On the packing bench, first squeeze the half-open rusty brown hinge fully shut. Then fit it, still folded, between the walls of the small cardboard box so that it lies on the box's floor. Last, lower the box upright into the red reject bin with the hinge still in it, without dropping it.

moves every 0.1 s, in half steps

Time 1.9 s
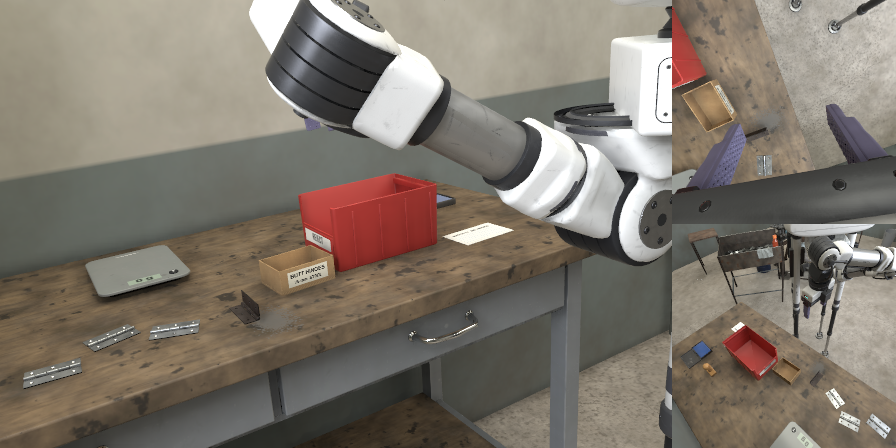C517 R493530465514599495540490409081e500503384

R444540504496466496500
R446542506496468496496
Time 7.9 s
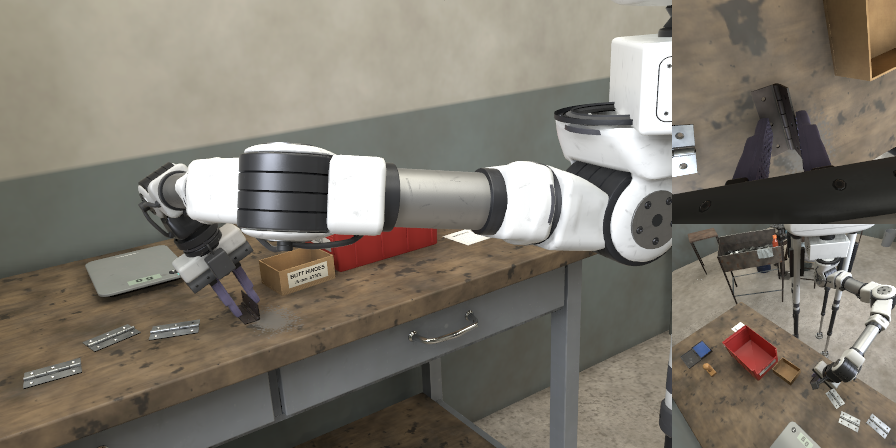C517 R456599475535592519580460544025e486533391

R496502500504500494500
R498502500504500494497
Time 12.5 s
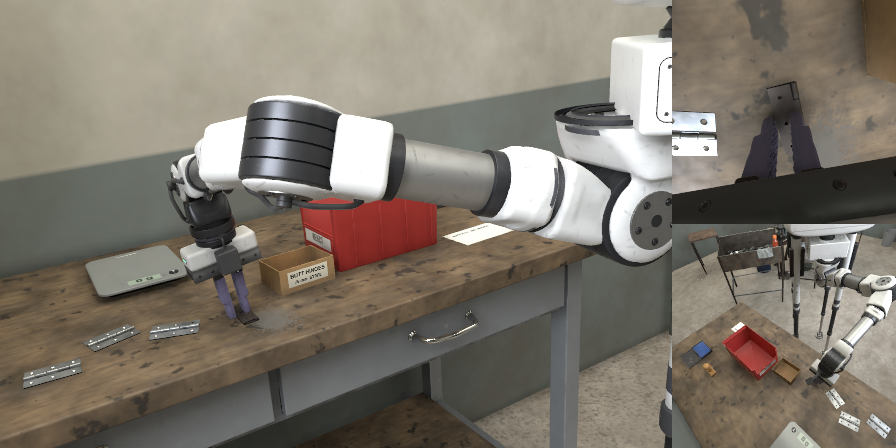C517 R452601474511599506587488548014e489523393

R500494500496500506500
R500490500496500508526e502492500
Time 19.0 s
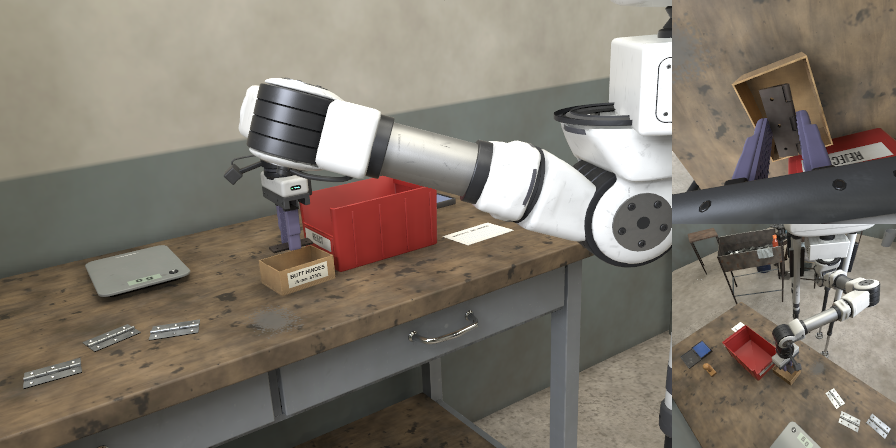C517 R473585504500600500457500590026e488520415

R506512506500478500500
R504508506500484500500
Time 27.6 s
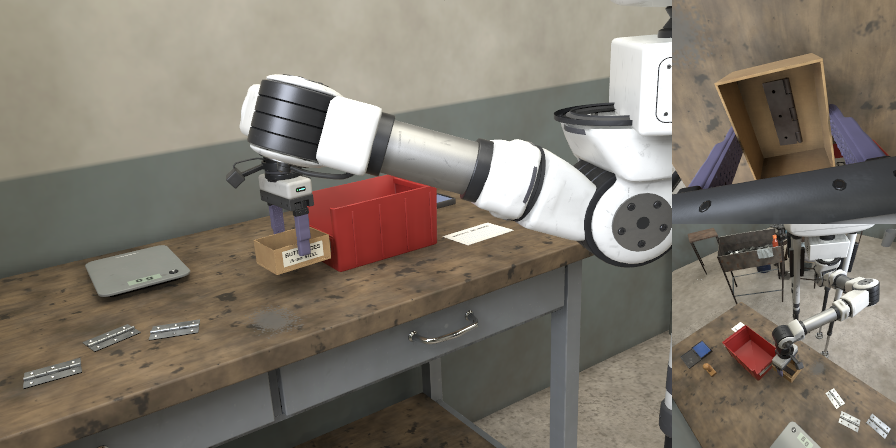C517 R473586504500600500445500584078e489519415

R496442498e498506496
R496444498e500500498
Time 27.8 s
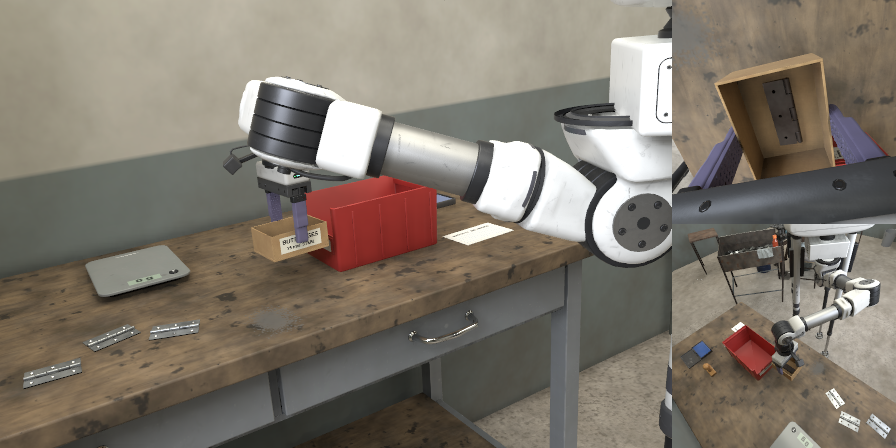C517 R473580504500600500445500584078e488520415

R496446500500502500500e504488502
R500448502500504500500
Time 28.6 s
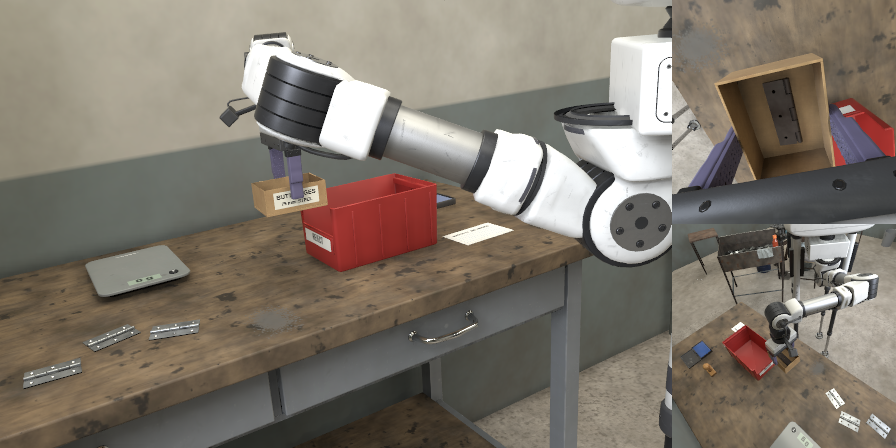C517 R475560507500600499462500593078e491514418

R516466514500534500500
R516470516500534500500
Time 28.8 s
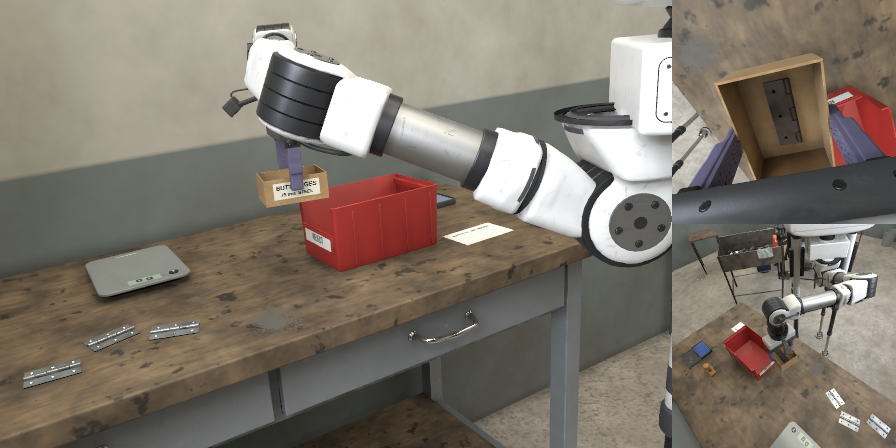C517 R476557508500600500474500597078e492513419

R518472520500534500500
R518474520500534500500
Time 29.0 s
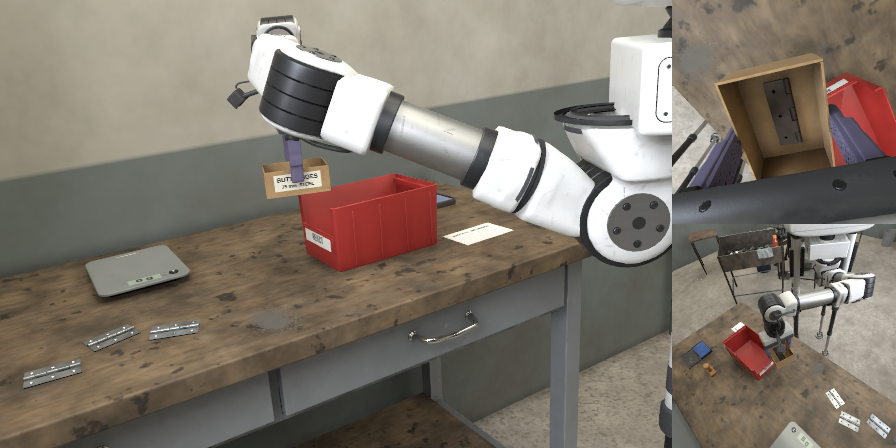C517 R478554510500600500486500599078e492512421

R522476522500534500500
R524480524500534500500
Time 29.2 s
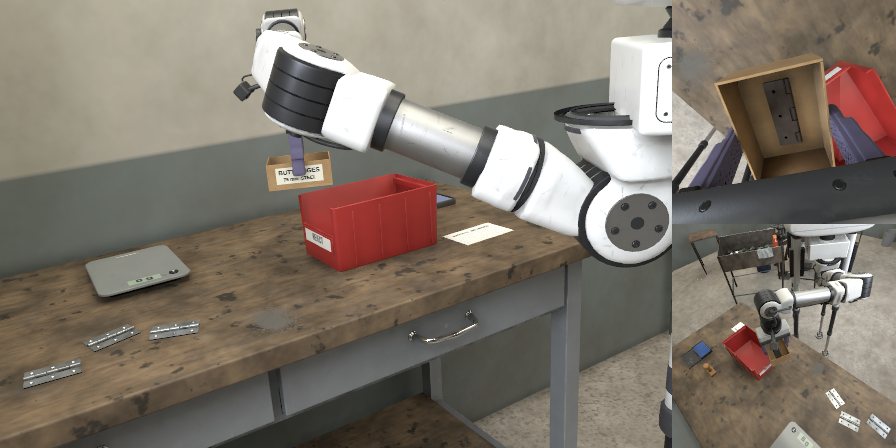C517 R480552512500600500497500600078e493512424

R526484528500534500500
R528488528500534500500
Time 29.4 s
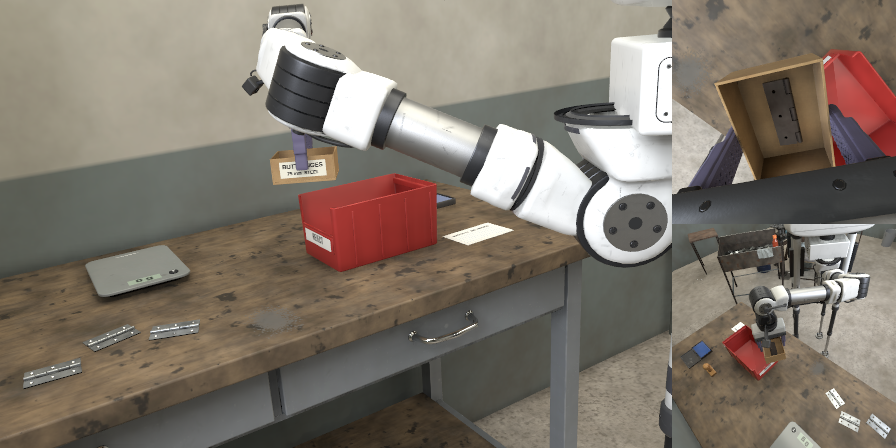C517 R483550515500600500509500600078e493512426

R528490528500534500500
R530490528500534500500
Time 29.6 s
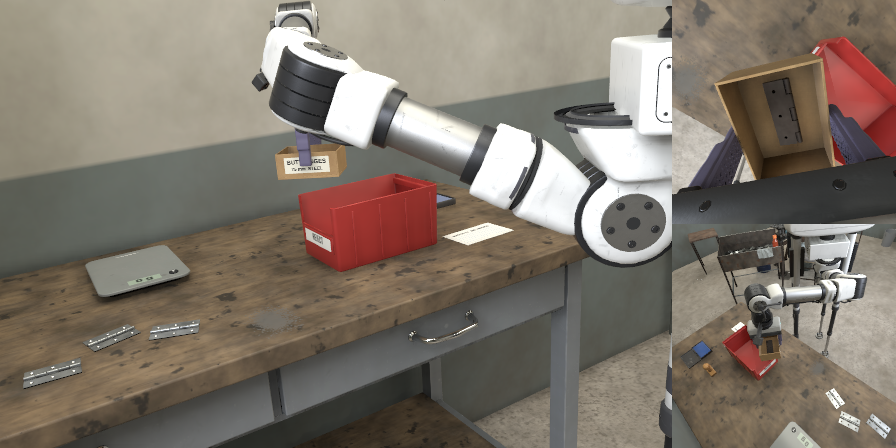C517 R486550518500600500521500598078e494512429

R532492528500536500500
R534494528500534500500
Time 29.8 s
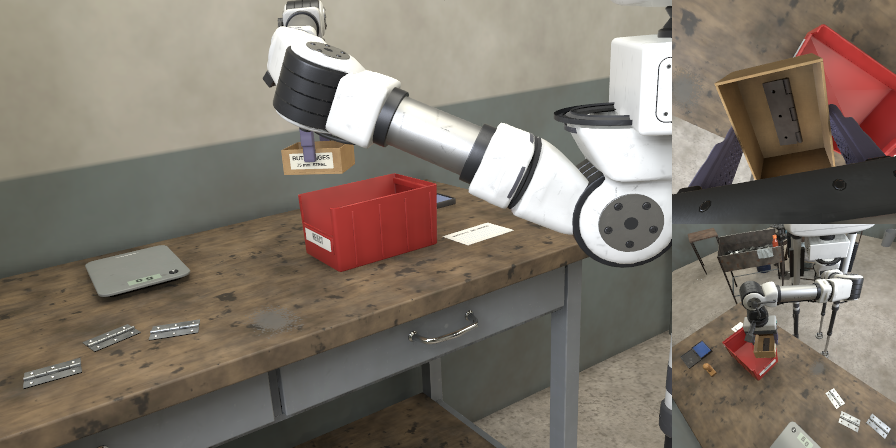C517 R489549521500600500534501594078e495512432

R534498530500534500500
R534500532500534500500
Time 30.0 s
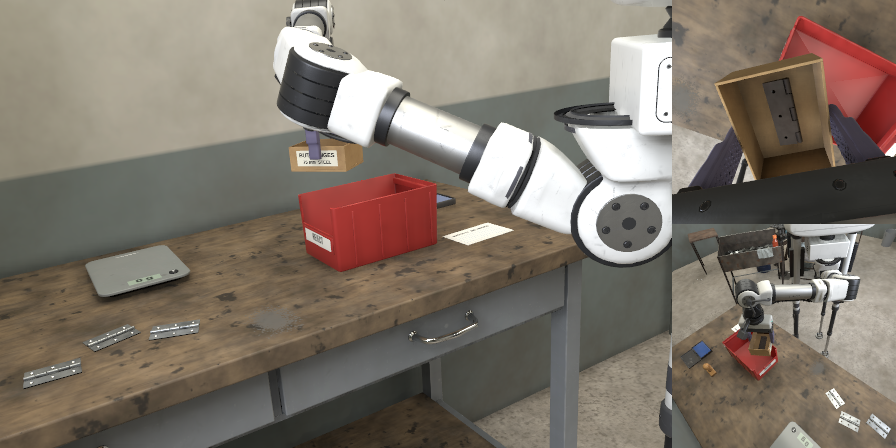C517 R493549524500600500544501590078e496512435

R534504532500534500500
R532506530500534500500
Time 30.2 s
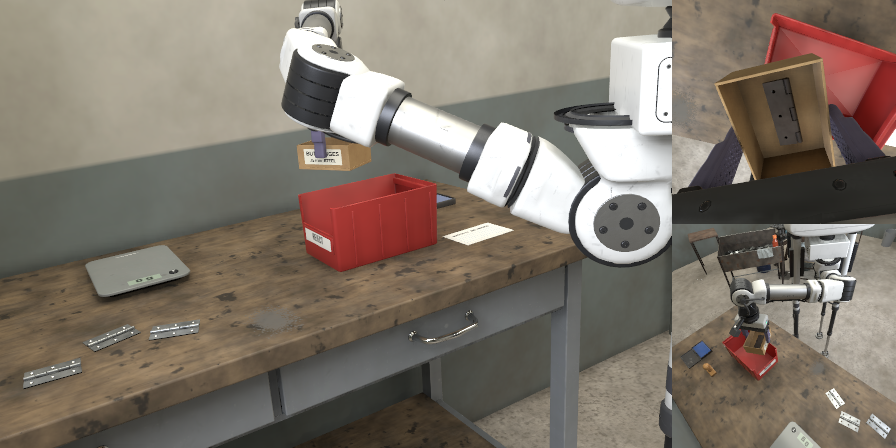C517 R496549527500600499555501584078e496513438

R530508530500534500500
R530510530502534500500
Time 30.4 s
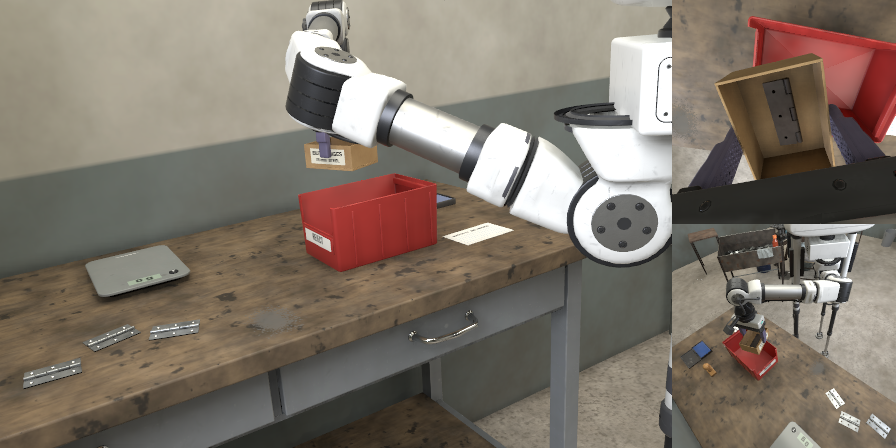C517 R499550529500600499562501578078e497513441

R528514528502534500500
R526516526500534500500
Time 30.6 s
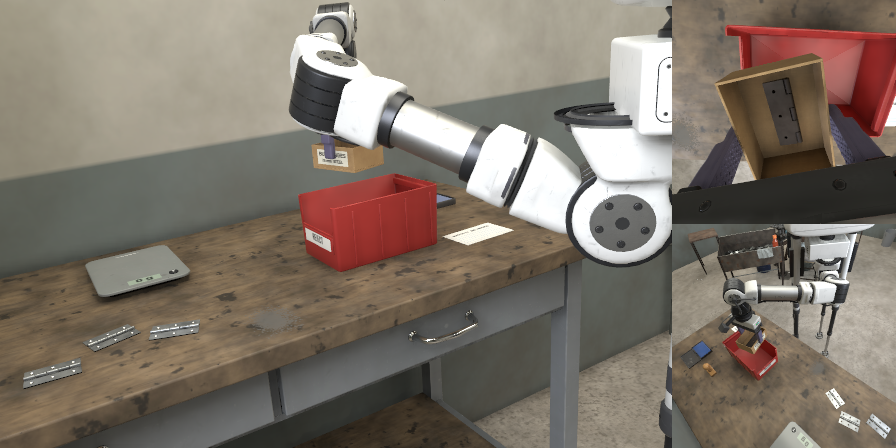C517 R502551533500600500573500568078e498515444

R524516524500530500500
R524518524500524500500
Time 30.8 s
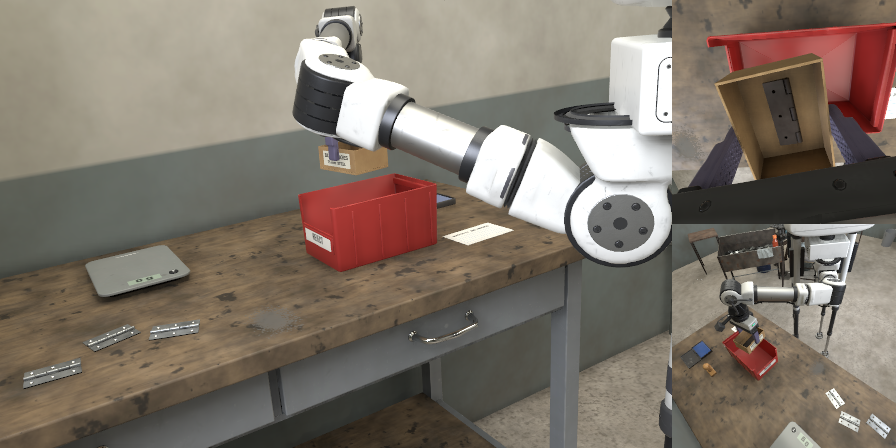C517 R504553535500600500578500562078e499516447

R522522522500520500500
R522524520500516500500
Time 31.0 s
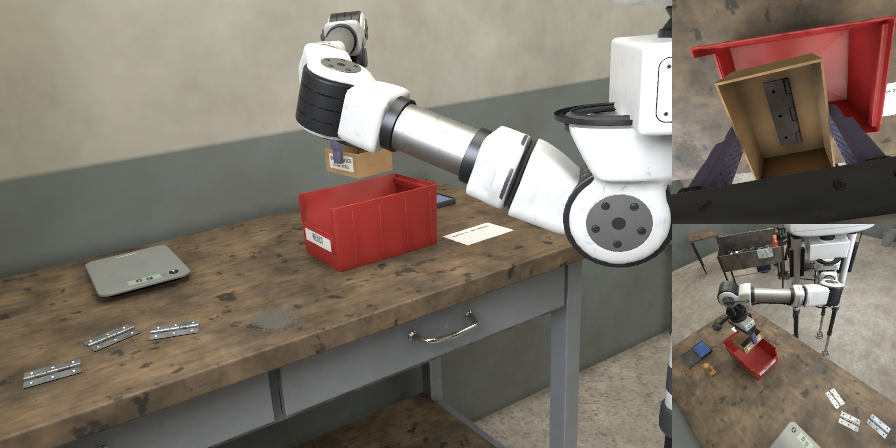C517 R507556537500600500584501555078e499517449

R516524516500514500500e504506510
R512520510500512500500e504500508
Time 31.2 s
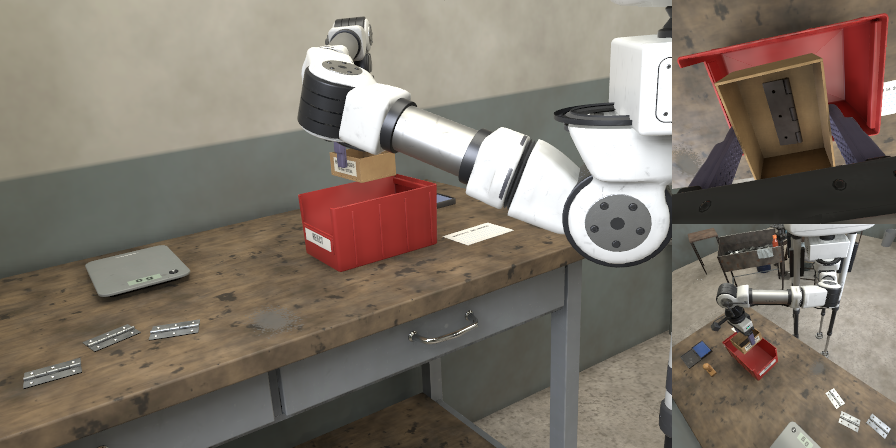C517 R509558539500600500586501551078e500518450

R506516506
R504514504
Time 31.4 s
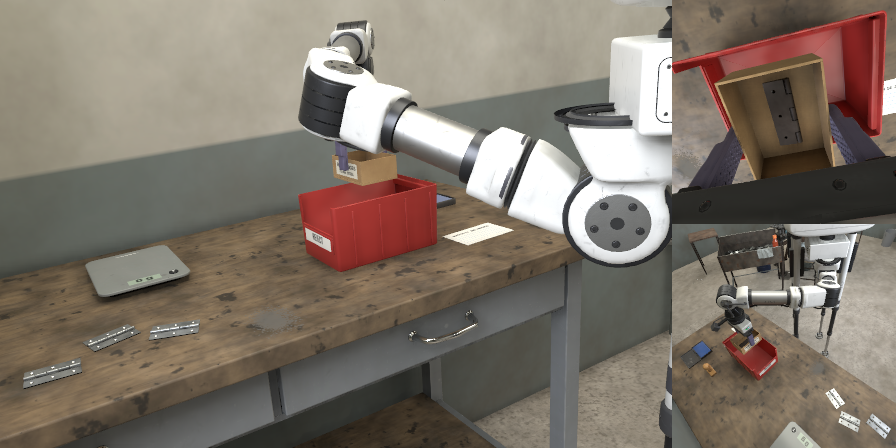C517 R509559539499600500587501549078e500518451

R504512502
R502510500
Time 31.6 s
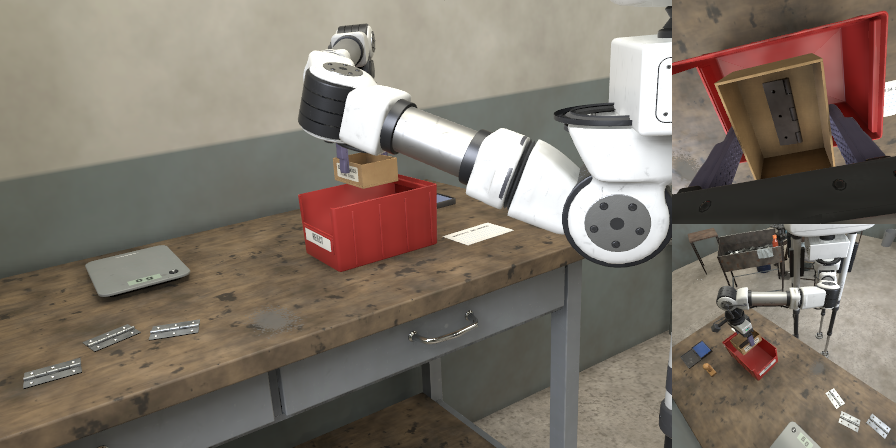C517 R510561540500600500587500549078e500519451

R502504500500502500500
R500502500
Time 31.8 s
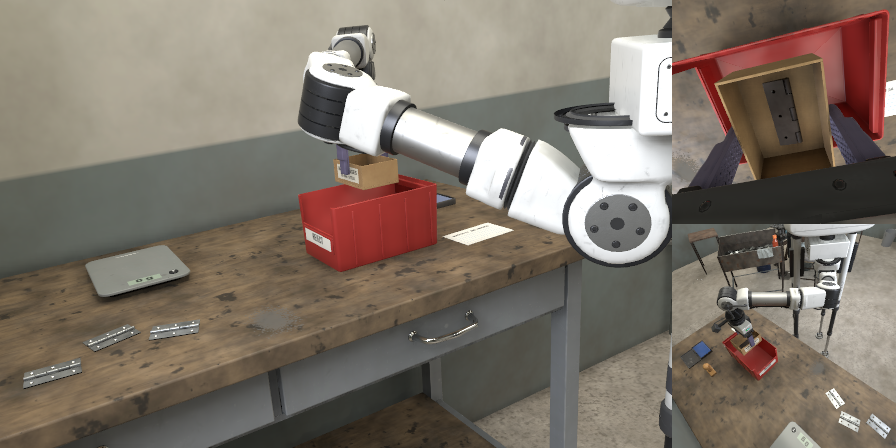C517 R510561540500600500587501549078e500519451

hold
hold
R500504500
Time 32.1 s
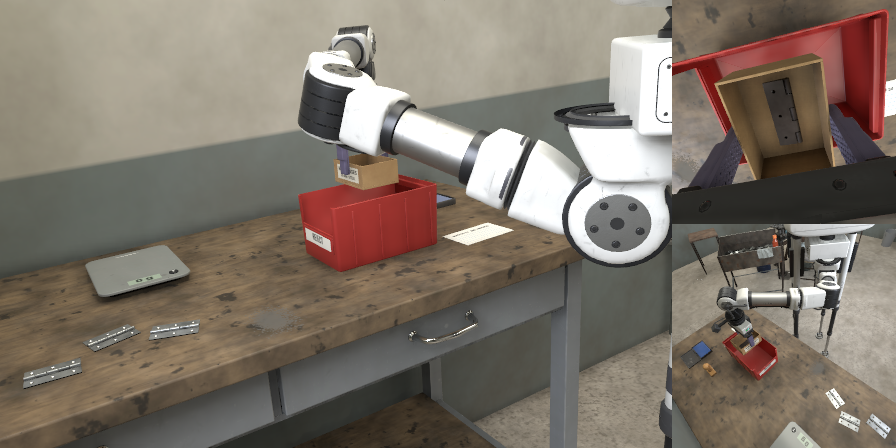C517 R510561540500600500587501549078e500519451

R500510500
R500520498
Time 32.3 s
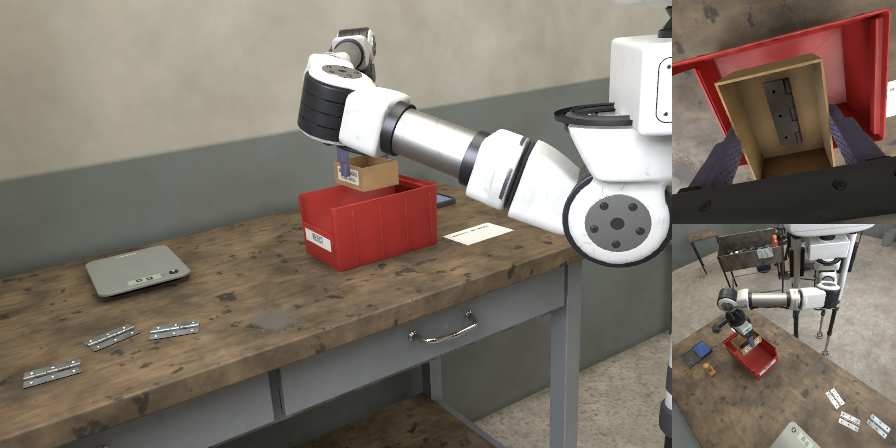C517 R510562540500600500587501549078e499519451

R500526498
R498532500
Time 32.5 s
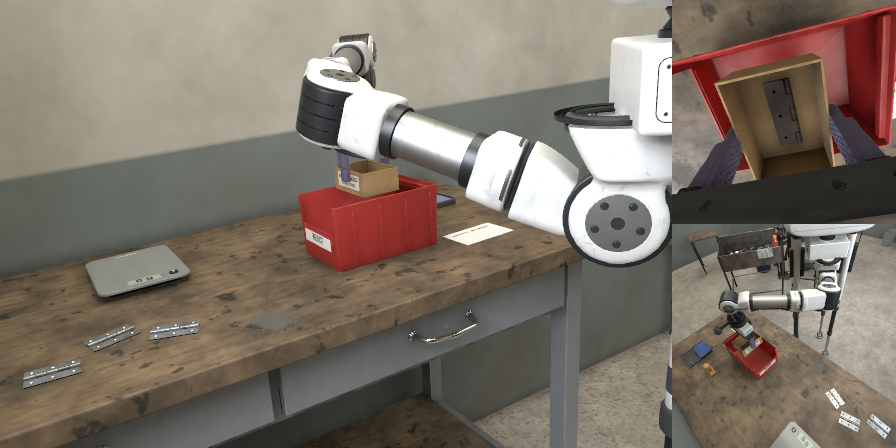C517 R510566539499600500587501549078e499520450

R498536502
R500544502
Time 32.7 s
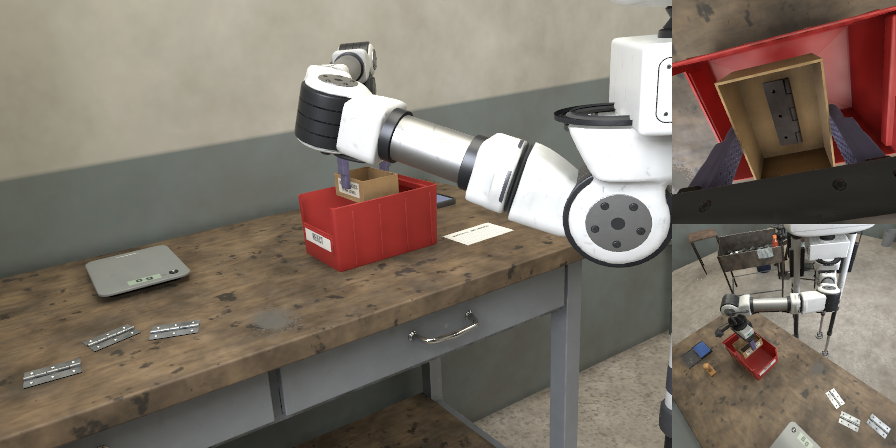C517 R510569540500600500587501549078e498522450

R502546500
R500546500
